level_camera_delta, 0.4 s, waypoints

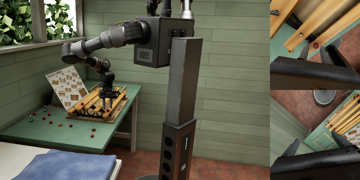R 128 79 1853, 0 100 0, -70 0 -72, 110. L -166 553 1381, 0 100 0, 91 0 42, 36. Base. Camera 642, 1 30 96, 100 -3 0

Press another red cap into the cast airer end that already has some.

R500500500500500500500 L468500368500499500500 B500500500
